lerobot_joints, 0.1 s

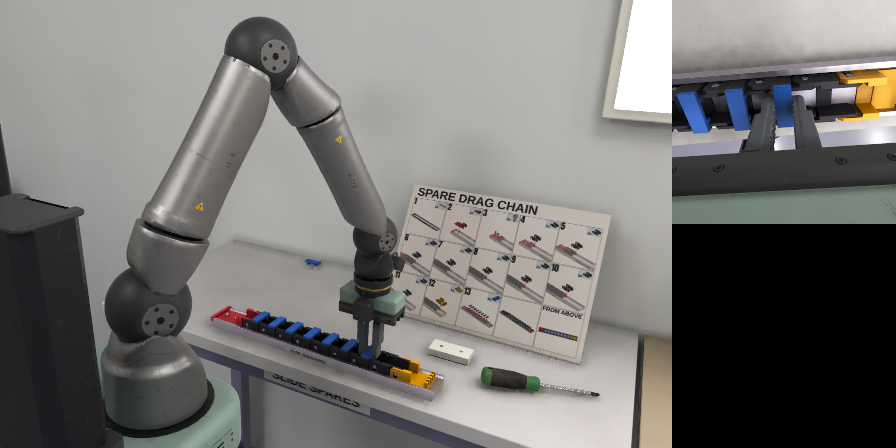R joints 29 23 -2 129 1 29 -31, 371 -195 45, 0 0 -100, -2 -100 0, 15. Torso joints 530. Base. Camera -469 -567 603, 83 45 -32, 48 -88 2
{"j1.pos": 28.6, "j2.pos": 22.5, "j3.pos": -2.0, "j4.pos": 129.0, "j5.pos": 1.4, "j6.pos": 28.6, "j7.pos": -30.6, "grip.pos": 14, "t1.pos": 530.1, "forward.pos": 0.0, "left.pos": 0.0, "turn_left.pos": 0.0}

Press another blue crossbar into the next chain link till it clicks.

{"j1.pos": 28.6, "j2.pos": 22.6, "j3.pos": -2.0, "j4.pos": 129.2, "j5.pos": 1.5, "j6.pos": 28.2, "j7.pos": -30.6, "grip.pos": 0, "t1.pos": 530.6, "forward.pos": 0.0, "left.pos": -0.1, "turn_left.pos": 0.0}
